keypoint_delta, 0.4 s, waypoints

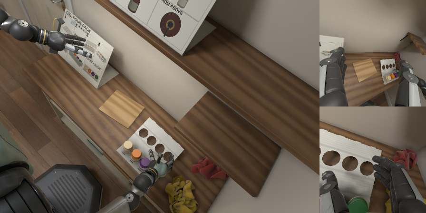R 217 997 277, 58 52 63, 81 -35 -47, 90, tips 0 -99 130, 23 8 147, 0 8 147, -23 8 147. L -219 695 663, 87 46 20, 41 -42 -81, 126, tips 0 76 145, 23 -74 147, 0 -74 147, -23 -74 147. Base. Camera 1105, 15 86 50, 98 -17 0

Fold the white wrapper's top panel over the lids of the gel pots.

R491463539506551439489494522t500500500i500500500m500500500r500500500 L500500500 B500500500
